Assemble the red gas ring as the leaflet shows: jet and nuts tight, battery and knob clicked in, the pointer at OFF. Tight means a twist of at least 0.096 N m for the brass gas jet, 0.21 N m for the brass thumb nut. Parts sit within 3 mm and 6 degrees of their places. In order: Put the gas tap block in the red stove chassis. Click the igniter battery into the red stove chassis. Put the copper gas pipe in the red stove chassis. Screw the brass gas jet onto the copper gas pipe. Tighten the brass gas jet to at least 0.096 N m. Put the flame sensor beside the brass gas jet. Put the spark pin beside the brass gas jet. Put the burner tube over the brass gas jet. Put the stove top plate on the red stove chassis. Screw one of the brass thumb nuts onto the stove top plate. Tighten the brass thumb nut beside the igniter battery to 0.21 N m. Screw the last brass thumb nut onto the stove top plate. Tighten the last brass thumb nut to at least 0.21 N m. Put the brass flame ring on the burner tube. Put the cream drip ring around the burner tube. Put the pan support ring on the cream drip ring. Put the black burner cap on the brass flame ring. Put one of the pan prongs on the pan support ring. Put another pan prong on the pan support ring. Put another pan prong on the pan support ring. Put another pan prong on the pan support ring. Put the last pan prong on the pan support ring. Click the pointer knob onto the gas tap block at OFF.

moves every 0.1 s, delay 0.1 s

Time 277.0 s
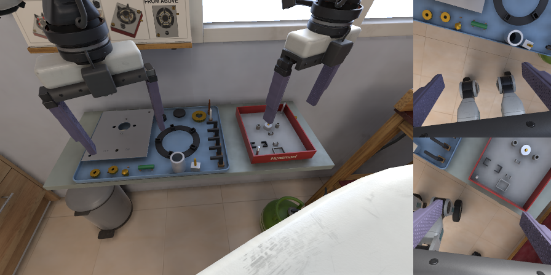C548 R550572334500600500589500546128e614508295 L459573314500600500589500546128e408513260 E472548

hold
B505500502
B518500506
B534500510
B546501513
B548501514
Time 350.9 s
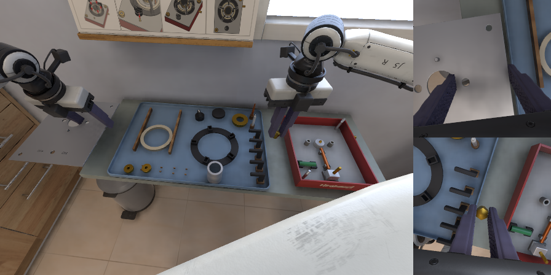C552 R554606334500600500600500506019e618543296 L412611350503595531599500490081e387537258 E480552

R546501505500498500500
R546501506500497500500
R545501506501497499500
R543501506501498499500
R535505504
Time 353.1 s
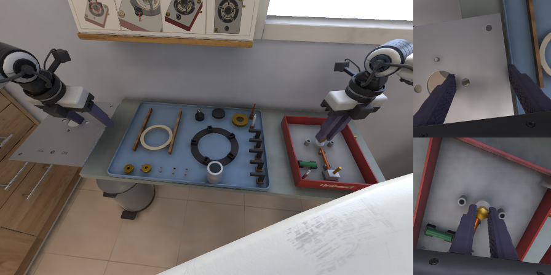C552 R594618339500600500599500512019e630536275 L412611350503595531599500490081e387537258 E480552

R500502500
R500502500
R500502500
R500502500
hold
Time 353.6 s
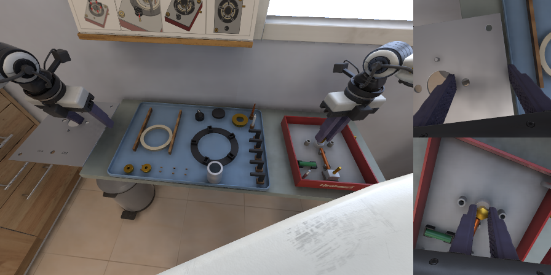C552 R594619339500600500599500512019e630536276 L412611350503595531599500490081e387537258 E480552

hold
R500501500
R500502500
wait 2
R500502500500513500500
R500502500500528500500
R500502500500540500500
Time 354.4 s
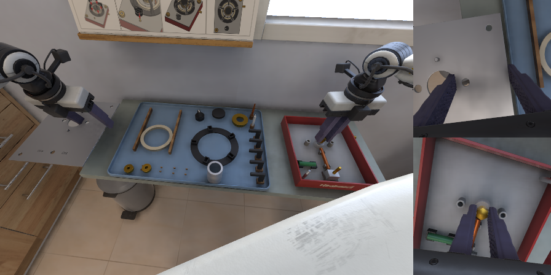C552 R594619340500600500600500491019e630536276 L412611350503595531599500490081e387537258 E480552

R500502500500548500500
R500502500500552500500
R500502500500553500500
R500502500500553500500
R500502500500553500500
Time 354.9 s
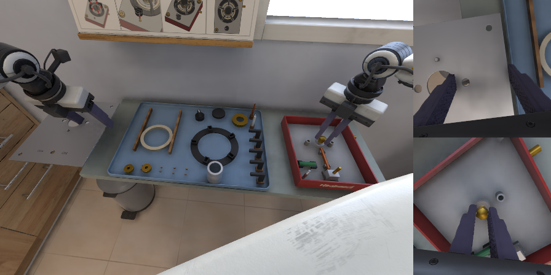C552 R594619340500600500551500414019e630536276 L412611350503595531599500490081e387537258 E480552

R500502500500553500500
R500502500500552500500
R500502500500552500500
R500502500500553500500
R500502500500553500500
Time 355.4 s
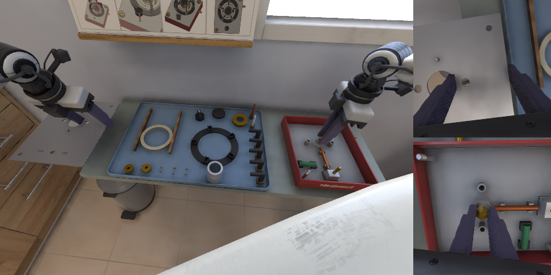C552 R594619340500600499466500406019e630536276 L412611350503595531599500490081e387537258 E480552

R500502500500553500500
R500502500500553500500
R500502500500553500500
R500502500500553500500
R500502500500553500500
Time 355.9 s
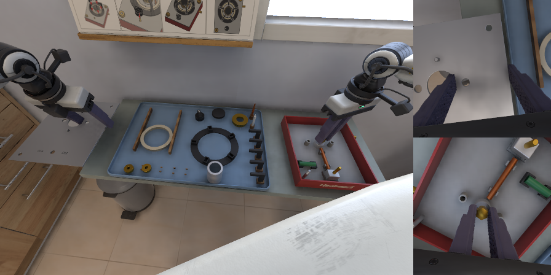C552 R594619340500600500401500487019e630536276 L412611350503595531599500490081e387537258 E480552

R500502500500553500500
R500502500500553500500
R500502500500553500500
R500502500500553500500
R500502500500553500500
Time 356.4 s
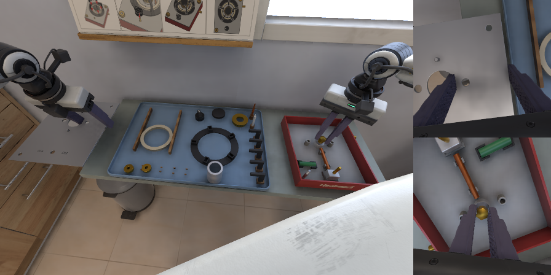C552 R594619340500600500428500569019e630535276 L412611350503595531599500490081e387537258 E480552

R500501500500553500500
R499501500500553500500
R499501500500551500500
R499501500500544500500
R500501500500534500500
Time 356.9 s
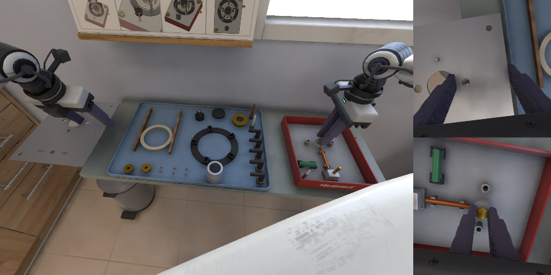C552 R594619340500600500516500599019e630535276 L412611350503595531599500490081e387537258 E480552

R500501500500519500500
hold
hold
R499501500500500500514
R499501500500500500508
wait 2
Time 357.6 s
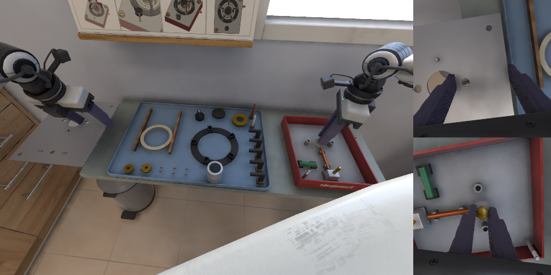C552 R594619340500600500539500592019e630535276 L412611350503595531599500490081e387537258 E480552

hold
hold
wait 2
R501501500
R501501500500498500500
R500501499500487500500
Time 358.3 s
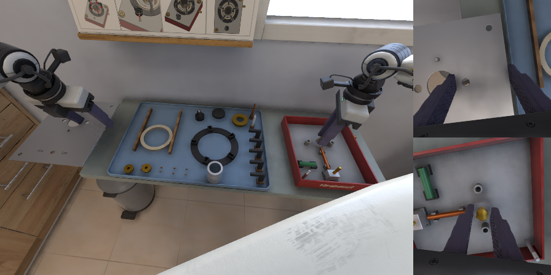C552 R594620340500600500539500592027e630536276 L412611350503595531599500490081e387536258 E480552

R500501499500474500500
R500500500500461500500
R501500500500452500500
R500500500500449500500
R500500500500448500500
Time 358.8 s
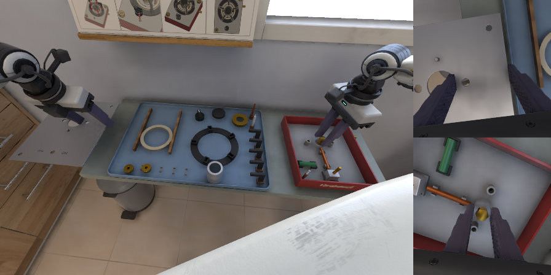C552 R594620340500600500465500594027e630535276 L412611350503595531599500490081e387537258 E480552

R500500500500447500500
R500500500500448500500
R500500500500448500500
R500500500500448500500
R500500500500448500500
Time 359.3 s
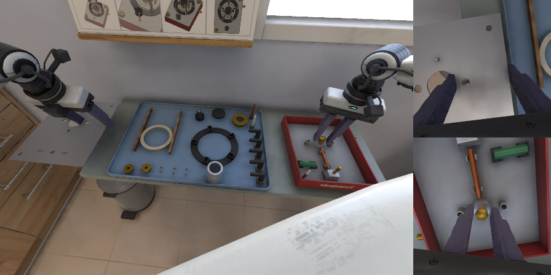C552 R594620340500600500405500532027e630535276 L412611350503595531599500490081e387537258 E480552

R500500499500448500500
R500500499500448500500
R501500500500448500500
R501500500500447500500
R500499500500447500500
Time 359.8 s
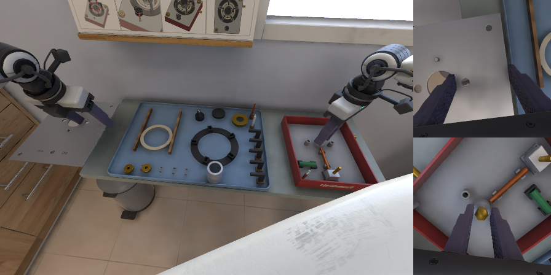C552 R594620340500600500428500430027e630535276 L412611350503595531599500490081e387537258 E480552

R500499500499448500500
R500500500499448500500
R500501500500448500500
R500500500500448500500
R500499499500448500500
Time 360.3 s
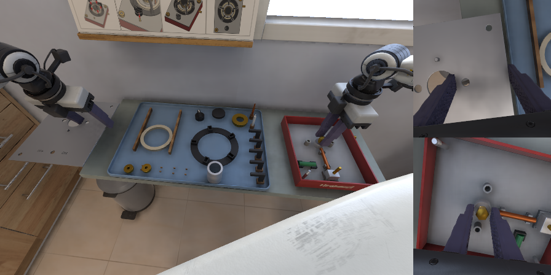C552 R594620340501600500519500402027e630535276 L412611350503595531599500490081e387537258 E480552

R500500499500448500500
R500500500500448500500
R500500500500448500500
R500500500500448500500
R501500500500449500500
